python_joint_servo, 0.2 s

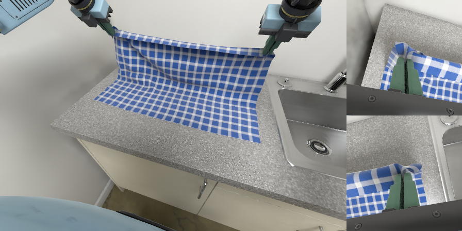R joints 117 20 -111 73 -85 70 -128, 620 -120 215, 47 0 -88, 1 -100 1, 3. L joints 98 59 -79 76 79 -72 19, 615 442 220, 61 -1 -79, 1 -100 2, 2. Torso joints 272. Camera 98 24 395, 66 21 -72, 30 -95 0
right.servo_j([2.048, 0.349, -1.932, 1.276, -1.478, 1.217, -2.241])
right.gripper.move(0.003)
left.servo_j([1.710, 1.030, -1.386, 1.328, 1.381, -1.250, 0.326])
left.gripper.move(0.002)
torso.move(0.272)

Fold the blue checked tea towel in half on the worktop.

right.servo_j([2.008, 0.328, -1.938, 1.223, -1.492, 1.190, -2.263])
right.gripper.move(0.005)
left.servo_j([1.676, 0.997, -1.388, 1.273, 1.371, -1.206, 0.307])
left.gripper.move(0.000)
